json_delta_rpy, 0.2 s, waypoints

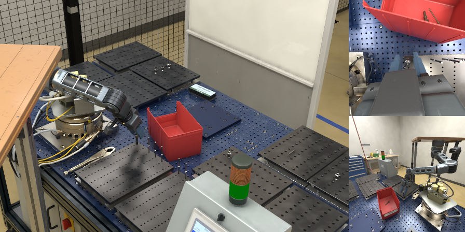R 725 -454 98, 39 -31 -87, -61 -79 1, 34. Camera -909 -669 1225, 84 4 -54, 5 -100 1

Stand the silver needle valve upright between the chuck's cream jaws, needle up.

{"arm": {"position": {"x": 0.2, "y": 0.3, "z": -15.7}, "rotation": {"roll": 0.0, "pitch": -0.1, "yaw": 0.0}}}
